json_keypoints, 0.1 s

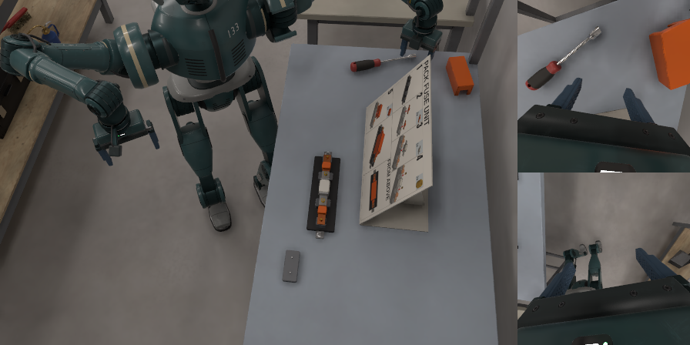R 373 -297 333, 0 0 -100, 0 -100 0, 110. L 221 614 100, 0 -1 -100, 84 54 0, 76. Base. Camera 1167 -175 1392, -50 12 -86, 36 93 -8
{"right": {"points": [373.1, -297.7, 452.9, 373.0, -232.4, 333.1, 373.1, -362.4, 332.8]}, "left": {"points": [221.0, 615.3, 219.7, 261.5, 639.9, 99.5, 180.7, 588.4, 99.9]}, "base": [0.0, 0.0, 0.000]}

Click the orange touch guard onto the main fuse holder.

{"right": {"points": [373.4, -297.5, 453.1, 373.3, -232.2, 333.3, 373.4, -362.2, 333.0]}, "left": {"points": [255.4, 671.5, 221.3, 288.0, 706.9, 101.4, 223.6, 636.0, 101.1]}, "base": [0.0, -0.1, 0.000]}
